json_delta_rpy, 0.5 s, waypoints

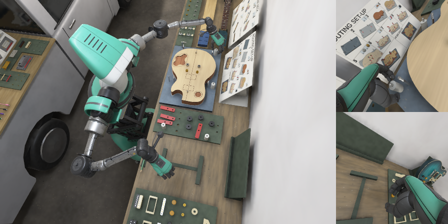R 453 -416 207, 0 0 -100, 91 -42 -1, 28, tips 15 25 124, 21 68 125, 4 69 125, -12 69 122, -27 71 109. L 599 522 55, 0 0 -100, -87 50 0, 40, tips 15 -19 125, 23 -74 125, 6 -75 126, -10 -41 65, -22 -40 58. Base. Camera 590 -599 1303, -17 40 -90, 97 22 -8

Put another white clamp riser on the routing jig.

{"right": {"position": {"x": 0.0, "y": -0.4, "z": -0.2}, "rotation": {"roll": 0.1, "pitch": 0.1, "yaw": 0.0}, "grip": 0.30, "thumb": {"thumb_x": 0.0, "thumb_y": -0.1, "thumb_z": 0.8}, "index": {"index_x": -0.7, "index_y": 0.2, "index_z": 0.0}, "middle": {"middle_x": 0.2, "middle_y": 0.1, "middle_z": -0.2}, "ring": {"ring_x": 0.0, "ring_y": 0.6, "ring_z": 0.0}, "little": {"little_x": -0.5, "little_y": 0.6, "little_z": 0.0}}, "left": {"position": {"x": -23.4, "y": -59.4, "z": 56.8}, "rotation": {"roll": 0.4, "pitch": -0.1, "yaw": -0.3}, "thumb": {"thumb_x": 0.1, "thumb_y": 0.0, "thumb_z": 0.0}, "index": {"index_x": 0.9, "index_y": 0.6, "index_z": 0.0}, "middle": {"middle_x": 0.0, "middle_y": 0.1, "middle_z": 0.0}, "ring": {"ring_x": 0.0, "ring_y": 1.0, "ring_z": 0.9}, "little": {"little_x": 0.2, "little_y": -0.1, "little_z": 0.1}}, "base": {"forward": 0.1, "left": -0.1, "turn_left": 0.0}}
